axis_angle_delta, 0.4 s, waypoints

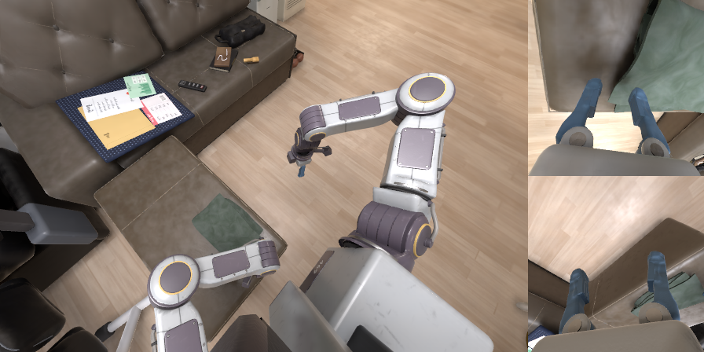R 297 -336 184, 0 0 -100, -86 50 0, 72. L 208 -2 63, 24 0 -97, 97 0 24, 34. Base. Camera 198 -41 793, 24 -27 -93, -74 -68 0

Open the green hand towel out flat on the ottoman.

right position: 0.0 0.0 0.0
left position: 1.6 -2.0 3.2; rotation: -0.12 0.13 0.98 27.2; gripper: 4.7
base: 0.0 0.0 0.0
